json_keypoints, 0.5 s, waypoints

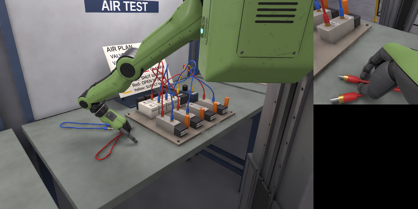R 383 -416 862, -22 -42 -88, -84 54 -5, 0, tips 17 35 123, 21 60 126, 6 33 91, -18 145 97. Base. Camera 198 434 1361, 4 -92 -39, -100 -5 0
{"arm": {"points": [409.3, -365.7, 967.8, 391.2, -421.7, 862.7, 374.3, -411.0, 861.8], "thumb": [17.3, 35.3, 122.9], "index": [21.4, 60.1, 125.5], "middle": [5.5, 33.3, 91.3], "ring": [-17.9, 144.7, 97.2]}, "base": [0.0, 0.0, 0.000]}

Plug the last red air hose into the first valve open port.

{"arm": {"points": [408.5, -364.1, 965.3, 391.0, -420.6, 860.4, 373.9, -410.0, 859.5], "thumb": [16.5, 51.5, 119.9], "index": [19.5, 49.2, 124.0], "middle": [5.6, 33.2, 91.3], "ring": [-17.8, 145.5, 96.8]}}
